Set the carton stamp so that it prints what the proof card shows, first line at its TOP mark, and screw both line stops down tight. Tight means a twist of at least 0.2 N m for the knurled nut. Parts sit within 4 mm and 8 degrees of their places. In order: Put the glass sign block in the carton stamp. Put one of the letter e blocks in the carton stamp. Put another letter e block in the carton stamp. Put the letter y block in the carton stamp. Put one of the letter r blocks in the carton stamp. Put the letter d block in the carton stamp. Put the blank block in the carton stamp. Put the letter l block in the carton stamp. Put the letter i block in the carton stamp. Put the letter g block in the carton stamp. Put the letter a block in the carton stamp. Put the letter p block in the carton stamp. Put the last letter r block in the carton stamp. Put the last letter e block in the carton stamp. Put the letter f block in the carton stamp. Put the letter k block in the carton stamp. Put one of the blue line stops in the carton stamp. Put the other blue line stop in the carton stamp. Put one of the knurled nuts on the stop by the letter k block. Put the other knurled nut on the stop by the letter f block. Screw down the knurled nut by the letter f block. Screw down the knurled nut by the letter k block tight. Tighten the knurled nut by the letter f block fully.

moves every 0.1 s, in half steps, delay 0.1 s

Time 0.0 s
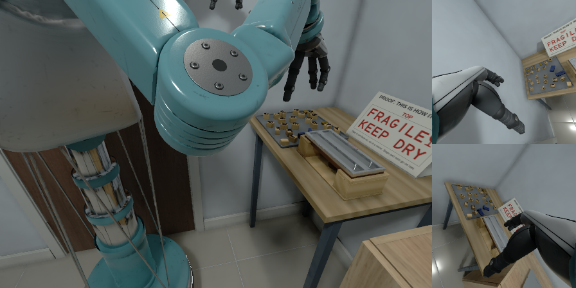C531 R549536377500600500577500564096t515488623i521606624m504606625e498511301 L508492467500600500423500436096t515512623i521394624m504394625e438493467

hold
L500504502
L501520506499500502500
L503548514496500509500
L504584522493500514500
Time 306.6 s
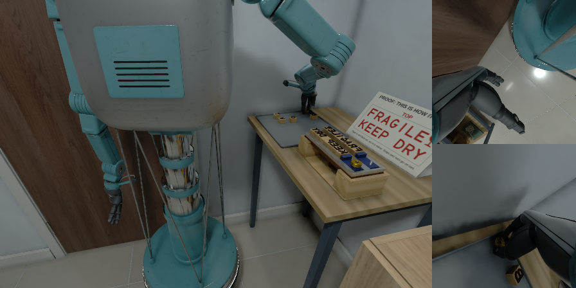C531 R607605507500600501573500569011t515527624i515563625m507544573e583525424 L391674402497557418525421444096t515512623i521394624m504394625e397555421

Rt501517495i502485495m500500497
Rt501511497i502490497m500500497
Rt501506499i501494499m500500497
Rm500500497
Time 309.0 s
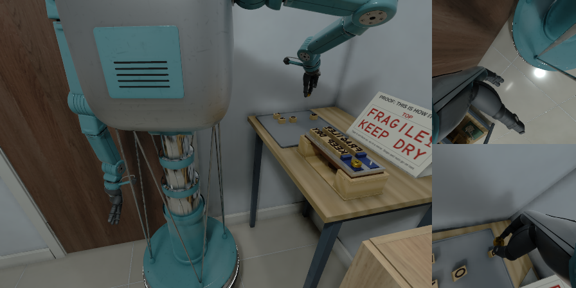C531 R600578494500600501569500572011t516528624i516563626m507545562e597493414 L391674401497557418525421444096t515512623i521394624m504394625e397555420

R500500484500492500500
R500498469498482500500
R502498450499474502500
R504498437500468502500e466528401
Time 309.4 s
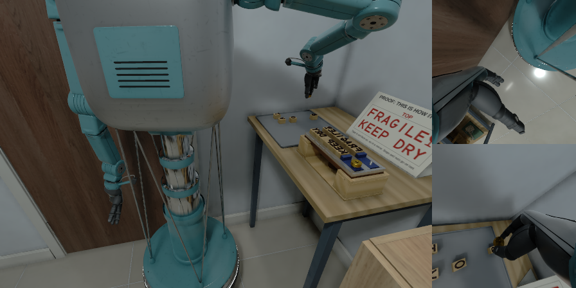C531 R599578489499600500562501578011t516528624i515563625m507545563e596495408 L391674402497557418525421444096t515512623i521394624m504394625e397555420

R507498430502464500500t500509498i501492498e462518402
R507496430502462500500t501511497i502491497e464502416
R505496431500462500500t501512497i502489497e462502425
R505496431500464500500t501514496i502487496 Le500500500
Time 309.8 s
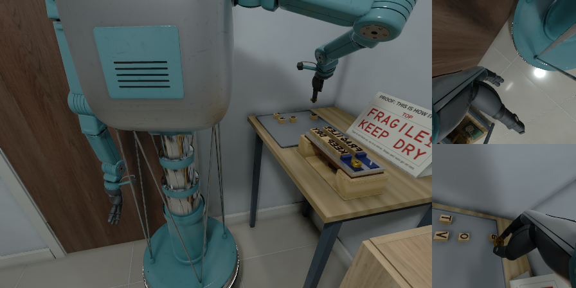C531 R601577474499600500540500592010t516528624i516563625m507545563e589498388 L391674402497557418525421444096t515512623i521394624m504394625e397555420

R505496431500464500500t501515496i502486496m500500499
R503496433500462502500i502485495e451522446
R501498434500462502500e456522456
R501498434500462502500e458522463 Le499500494
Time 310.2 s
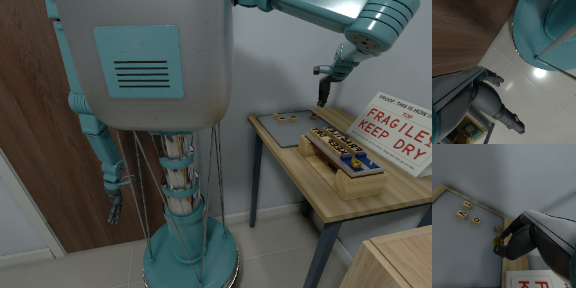C531 R602576460498600501515500599010t516529624i515562625m507545562e579501374 L391674402497557418525421444096t515512623i521394624m504394625e397555421

R501496434500462500500e458532472
R502496435500462500500e456540480 Le501498504
R501498438500462502500e460544490
R500498436500462502500e468540496
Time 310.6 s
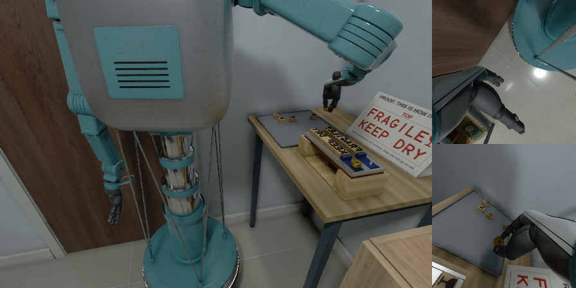C531 R602575446497600500487499599010t516529624i515562625m507545562e569508367 L391674401497557418525421444096t515512623i521394624m504394625e397555419

R501498434500462500500e473536499
R501498432500462500500e478532504
R503500431499462502500e486528508
R503500431499462502500e490524511
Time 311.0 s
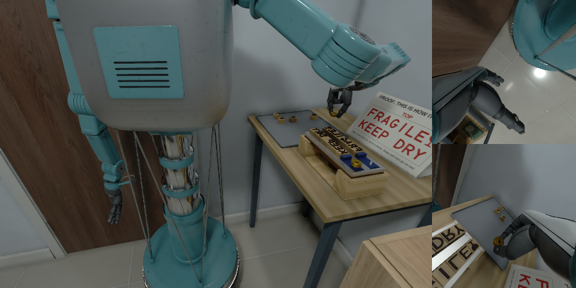C531 R602575431496600501461497592010t516529624i515562625m507545562e562516367 L391674401497557418525421444096t515512623i521394624m504394625e397555420

R505500431498462500500e498514509
R505500431500462500500
R505500431498462500500
R503500431498462500500t501513496i502488496
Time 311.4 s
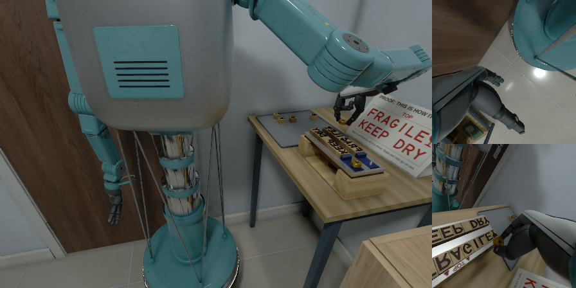C531 R603575417495600501437496578010t516529624i515562625m507545562e561518368 L391674402497557418525421444096t515512623i521394624m504394625e397555420

R503502433500464500500t501514496i502486496
R503502431500464500500t501515495i502486495
R503502431500462502500
R505502433500462502500t501513496i502487496
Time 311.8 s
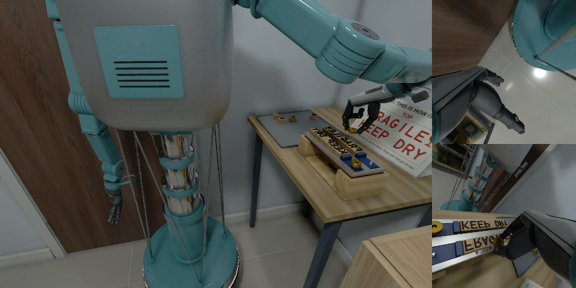C531 R603575402495600501419495558009t516529624i515562625m507545562e564514367 L391674401497557418525421444096t515512623i521394624m504394625e397555420

R505502433500464500500t501514496i502485495
R505502433500464500500
R503500433500462500500t501512497i502488496
R502498437500464502500t501514496i502486496
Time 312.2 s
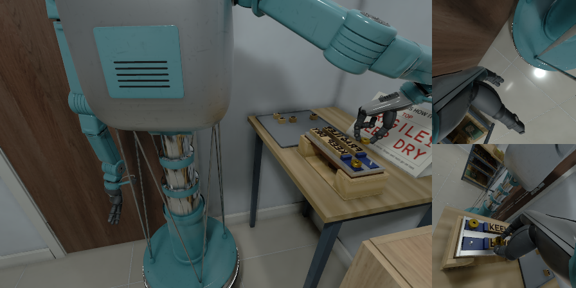C531 R604575388494600501406494534009t516529624i515562625m507545562e567510367 L391674402497557418525421444096t515512623i521394624m504394625e397555420

R501502446500468502500t501512497i502488497
R502510458500472500500t501511497i502489497
R500518475500478500500t500506499i501494498
R499520490500484500500m500500501
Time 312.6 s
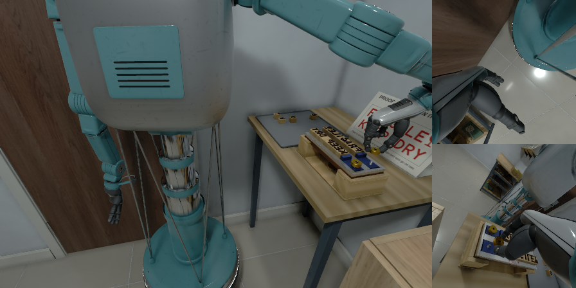C531 R604577377493600500401493512010t516529624i515563626m507545562e569506367 L391674402497557418525421444096t515512623i521394624m504394625e397555420

R500518500
R500514502
R500512502
R500508500
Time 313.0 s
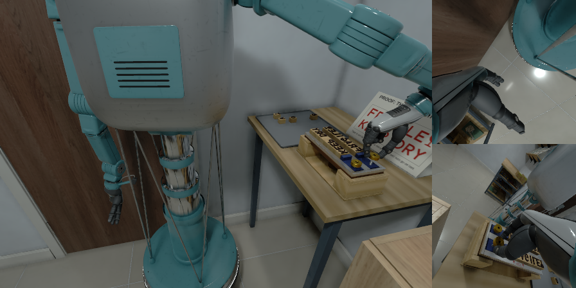C531 R604580376493600500400493507010t516528624i515563625m507545563e570508368 L391674402497557418525421444096t515512623i521394624m504394625e397555420

hold
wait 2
R500500498
R500502498
hold
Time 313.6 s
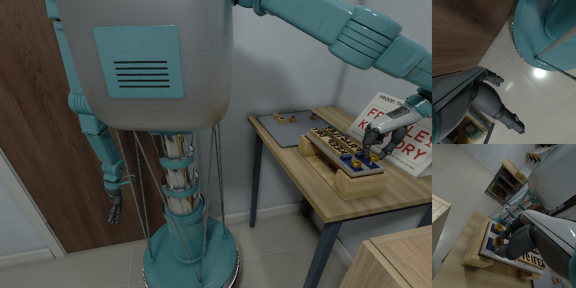C531 R604581376493600500400493507010t515528624i515563625m507545563e570508368 L391674402497557418525421444096t515512623i521394624m504394625e397555420

R500504500
R502504500
R502504500
R500506500
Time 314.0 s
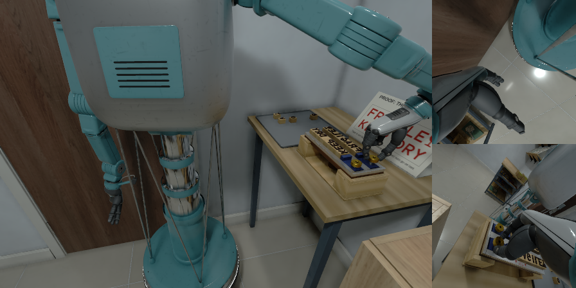C531 R604582376493600500400493507010t515528624i515563625m507545563e570508369 L391674402497557418525421444096t515512623i521394624m504394625e397555420

R500506500
R500506500
R500506500
hold
